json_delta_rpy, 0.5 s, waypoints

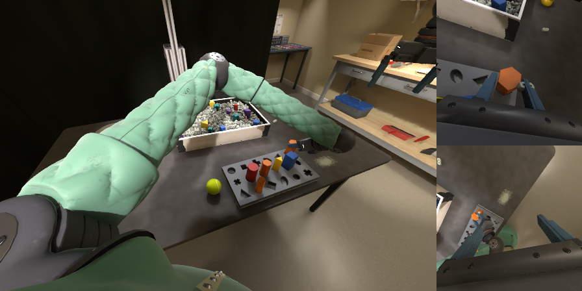R 834 -305 399, 0 0 -100, 0 -100 0, 110. L 776 -93 106, 52 50 -69, 70 -72 1, 49. Base. Head 24 42. Camera 141 30 588, 67 31 -68, 41 -91 -1

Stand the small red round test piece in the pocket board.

{"right": {"position": {"x": -0.1, "y": -0.2, "z": 0.0}}, "left": {"position": {"x": 8.7, "y": 21.4, "z": 55.9}, "rotation": {"roll": -0.5, "pitch": 1.1, "yaw": -0.3}, "grip": 0.49}, "base": {"forward": 0.0, "left": 0.1, "turn_left": 0.0}}
